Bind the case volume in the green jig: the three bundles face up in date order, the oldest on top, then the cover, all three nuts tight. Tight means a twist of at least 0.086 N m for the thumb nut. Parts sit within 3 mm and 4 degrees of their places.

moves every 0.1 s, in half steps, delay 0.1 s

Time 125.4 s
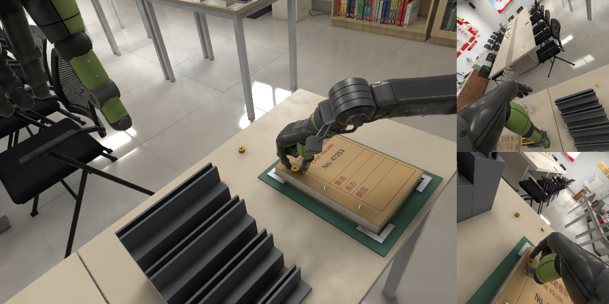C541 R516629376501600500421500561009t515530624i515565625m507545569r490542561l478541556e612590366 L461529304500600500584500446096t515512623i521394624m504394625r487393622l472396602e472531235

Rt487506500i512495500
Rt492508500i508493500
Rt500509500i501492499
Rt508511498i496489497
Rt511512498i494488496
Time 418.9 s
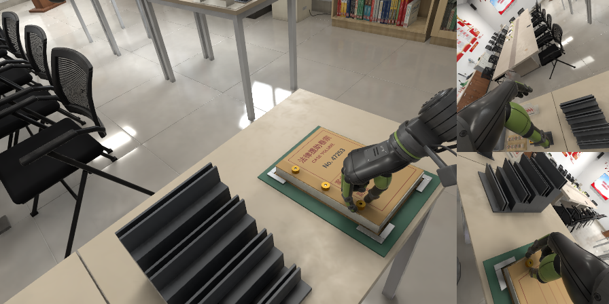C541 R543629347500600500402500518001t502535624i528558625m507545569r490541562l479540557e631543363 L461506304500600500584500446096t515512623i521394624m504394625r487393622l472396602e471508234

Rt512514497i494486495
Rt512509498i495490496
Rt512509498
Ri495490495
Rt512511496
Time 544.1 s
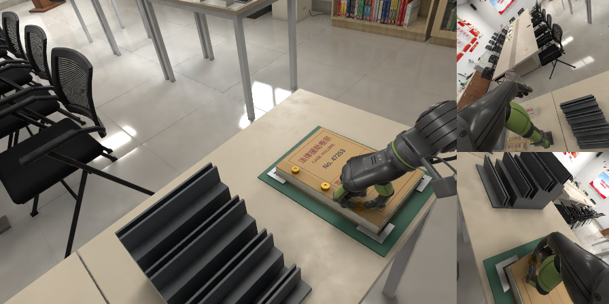C541 R543634347500600501402500522005t516532607i518560608m507545563r490542556l479541551e636558358 L461506304500600500584500446096t515512623i521394624m504394625r487393622l472396602e472508235

R500496500500510500500
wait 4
Rt505513493r500501499l500501500
hold
hold
R500498500500506500500
R500498500500510500500
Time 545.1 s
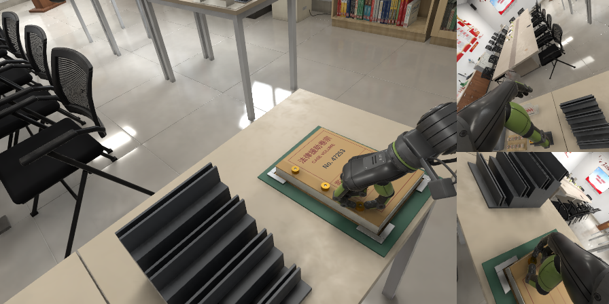C541 R543634347500600501403499526005t517532607i518559608m507545563r490543556l478542551e637559358 L461506304500600500584500446096t515512623i521394624m504394625r487393622l472396602e471508235

R500498500500510500500
hold
hold
hold
hold
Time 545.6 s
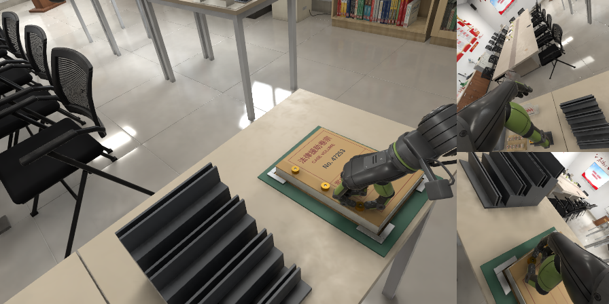C541 R543634348500600501405499531005t518532607i518559608m507545563r490543556l478542551e637560357 L461506304500600500584500446096t515512623i521394624m504394625r487393622l472396602e471508235

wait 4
R498498496500506500500
R498498496500510500500
R498498496500508500500
hold
hold
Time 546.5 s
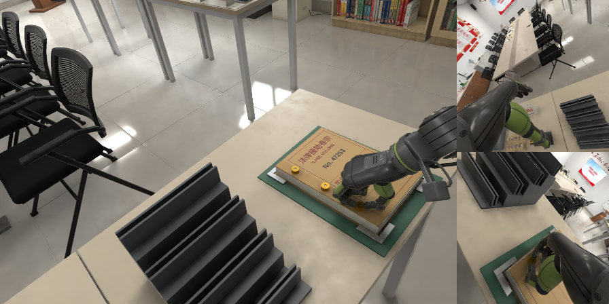C541 R543634348500600500406499535005t517532607i518559608m507545563r490543556l478542551e637561356 L462506304500600500584500446096t515512623i521394624m504394625r487393622l472396602e471508235

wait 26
Rt502507497i501493496
R498496496t500499500i500499500
Rt500498500i500502500
Rt500496500i500504500
R500490496t500492499i499511499m500499503r500499502l500499501
R500482496t500491499m500499506r500496504l500500503
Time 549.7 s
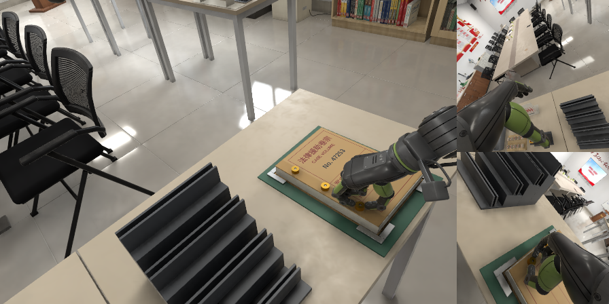C541 R543634348499600500407499536010t517528607i518562608m507545563r490543556l478542551e637561357 L461506304500600500584500446096t515512623i521394624m504394625r487393622l472396602e471508235

R499480498t500495500i499506500r500499505l500499503
R496480502499502498500t500501500m500500506r500499503l501498506
R491482510499506498500m500500506r500501505
R484486519502510499500l500500503
R475490530502514499500l500500502
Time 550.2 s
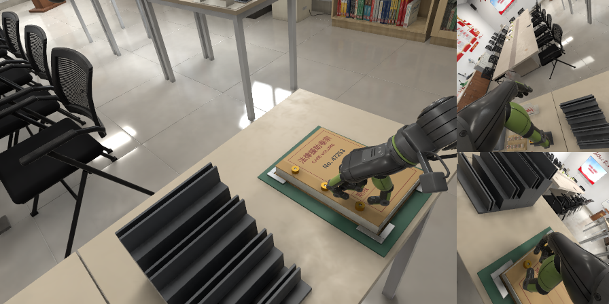C541 R541629350500600500408500538017t517524607i517570608m507543572r490541563l479540557e636561357 L461506304500600500584500446096t515512623i521394624m504394625r487393622l472396602e471508235

R470492538500516500500r500500502
R467496542500518500500
R467498540501518502500r500499501l500499501
R472502531501514502500r500499501
R479506524502510499500
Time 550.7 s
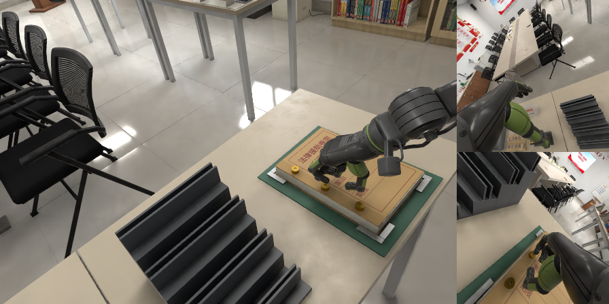C541 R533628360500600500415500552017t517524607i517570608m507543574r490541565l479539559e630572356 L461506305500600500584500446096t515512623i521394624m504394625r487393622l472396602e472508235

R488512513502508499500
R496514506
R501514502
R499512498
R499508498
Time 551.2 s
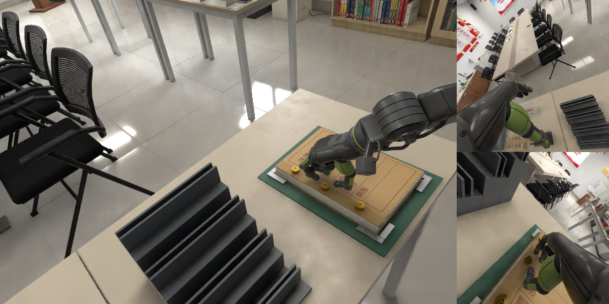C541 R531632363501600501417500556017t517524607i517570608m507543574r490540566l479539560e628576355 L461506304500600500584500446096t515512623i521394624m504394625r487393622l472396602e472508235

R499504498
hold
hold
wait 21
R500500494
R496500491
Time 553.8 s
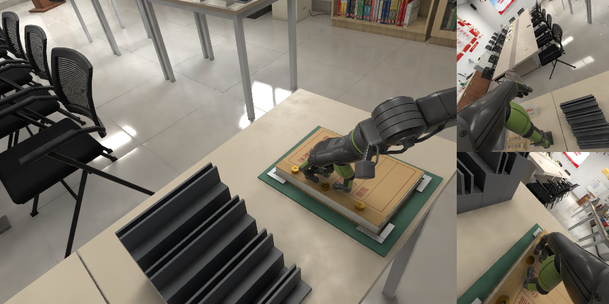C541 R531634363500600501417500556017t517524607i517570608m507543574r490540566l479539560e628577355 L461506304500600500584500446096t515512623i521394624m504394625r487393622l472396602e471508235

hold
hold
R501498497
Rt501505500i501495500
hold
Ri500495500
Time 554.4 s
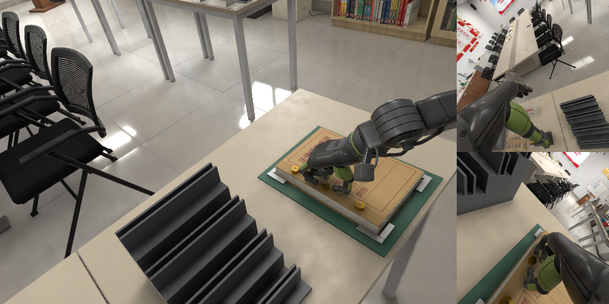C541 R530634362500600501417500556016t517525607i517569608m507543574r490540566l479539560e627578354 L461506304500600500584500446096t515512623i521394624m504394625r487393622l472396602e471508235

Ri500495500
Rt500501500i501495500
Rt500497500i501495500
Rt499496500i500495500
Rt500501499i500498499
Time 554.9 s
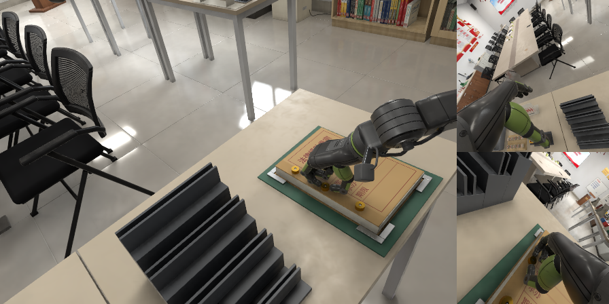C541 R530634362500600501417500556008t518528607i518561609m507543574r490540566l479539560e627578354 L461506304500600500584500446096t515512623i521394624m504394625r487393622l472396602e471508235

Rt500507497i501494496m500500498r500500498l500501498
Rt501513495i502490493m500500497r500500497l501500497
Rt501513495i502488493m500500497r500500497l501501497
Rm500500497r500500497l501501497
Rt501512495i503486493m500500497r500500497
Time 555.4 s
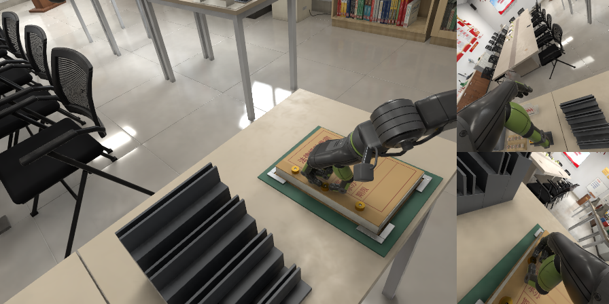C541 R530634362500600501417500556004t518532605i518560608m507543571r490540563l479540557e627578354 L461506304500600500584500446096t515512623i521394624m504394625r487393622l472396602e471508235

Ri503486492m500500497r500500497l500500498
Rm500500497r500500497l500500498
Ri500485491m500500497l500500498
Rm500500497r500501497l500501498
R500498496
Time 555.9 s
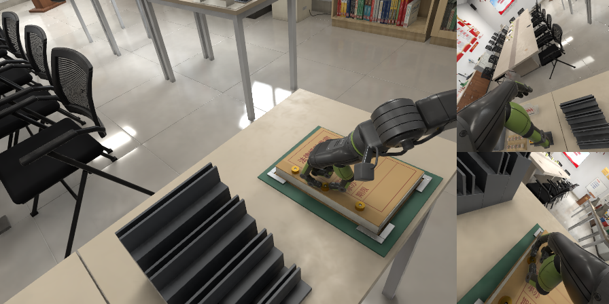C541 R530634362500600501417500556003t515533606i520560609m507544566r490540559l479540553e627578354 L461506304500600500584500446096t515512623i521394624m504394625r487393622l472396602e471508235

Rt504511494i502486491m500501498l500501498
Rm500501498r499501499
hold
hold
R501498497500506500500t504511494r500501499e499512492
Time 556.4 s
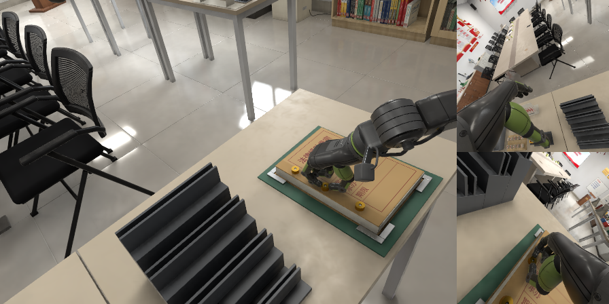C541 R530634362500600501417500556004t516533606i518560609m507545563r490542557l479541551e627578354 L461506304500600500584500446096t515512623i521394624m504394625r487393622l472396602e472508235

R501498497500510500500
hold
hold
hold
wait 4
R501498497500506500500
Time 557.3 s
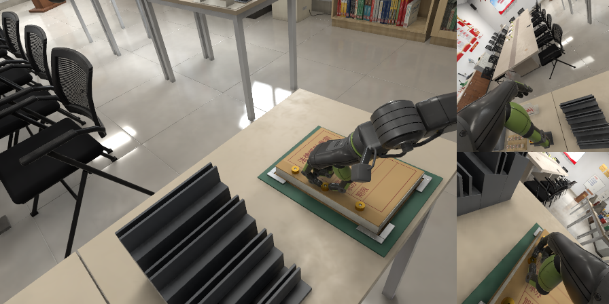C541 R530634362500600501419500559004t516533606i518560609m507545563r490542556l478541551e627580353 L461506304500600500584500446096t515512623i521394624m504394625r487393622l472396602e471508235

R501498497500510500500
hold
hold
R499498498500502500500
hold
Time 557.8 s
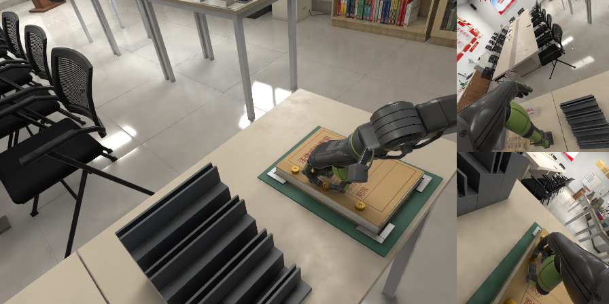C541 R530634362501600500422500563004t516533606i518560609m507545563r490542556l478541551e626581353 L461506304500600500584500446096t515512623i521394624m504394625r487393622l472396602e471508235

hold
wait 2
R501498497500506500500
R501498497500510500500
Rt505511494r500501500
hold
